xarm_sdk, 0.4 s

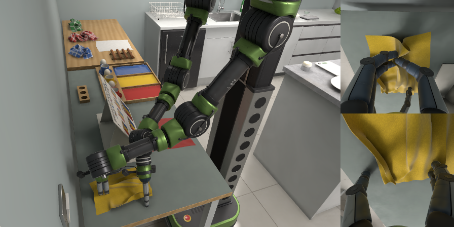R 471 223 815, 0 0 -100, -11 -99 0, 126, tips 0 -70 147, 12 78 145, -12 75 146. L 630 195 847, 0 0 -100, -8 -100 0, 0, tips 0 4 141, 12 -7 144, -12 -8 145. Base. Camera 659 824 1685, -34 -73 -60, -93 36 8
right.set_servo_cartesian([471.1, 223.0, 815.0, 179.9, 0.2, -6.5])
right.set_gripper_position(850)
right.move_thumb(0.0, -70.5, 147.3)
right.move_index(11.5, 78.5, 144.7)
right.move_middle(-11.5, 75.5, 145.6)
left.set_servo_cartesian([629.8, 195.5, 846.9, -179.9, -0.2, -4.7])
left.set_gripper_position(0)
left.move_thumb(0.0, 3.8, 140.9)
left.move_index(11.5, -6.8, 143.8)
left.move_middle(-11.5, -7.7, 144.5)
base.move(0.0, 0.0, 0.0)

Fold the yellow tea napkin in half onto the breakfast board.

right.set_servo_cartesian([471.0, 225.9, 811.7, 179.2, 0.2, -6.4])
right.move_thumb(0.0, -80.5, 143.9)
right.move_index(11.5, 74.0, 146.2)
right.move_middle(-11.5, 73.1, 146.5)
left.set_servo_cartesian([630.0, 196.2, 846.4, -180.0, -0.2, -4.7])
left.move_thumb(0.0, -10.3, 132.9)
left.move_index(11.5, 5.6, 137.8)
left.move_middle(-11.5, 6.6, 138.1)
base.move(0.2, 0.2, 0.0)
